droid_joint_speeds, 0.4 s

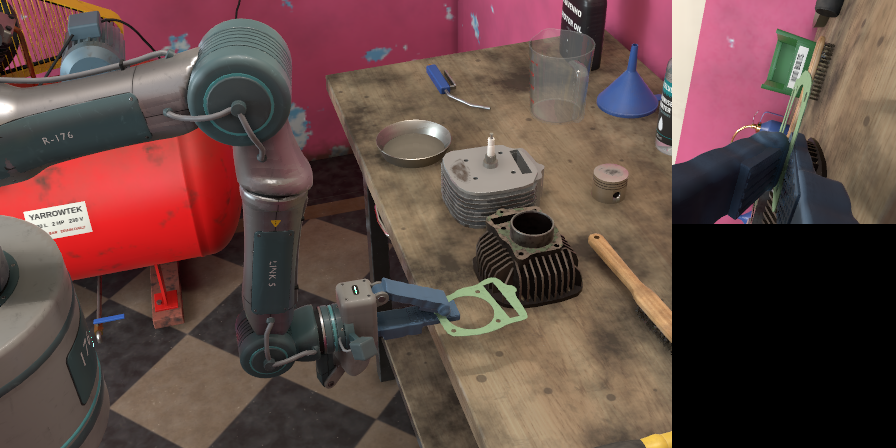R joints 10 74 116 -9 -98 -91, 654 -71 76, 100 -2 -2, -2 0 -100, 0. Torso joints 355. Camera 393 -904 879, 11 79 -60, 98 -20 -8

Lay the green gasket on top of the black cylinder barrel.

[-0.32, -0.24, -0.15, 0.23, 0.39, 0.08, 1.00, 0.000]
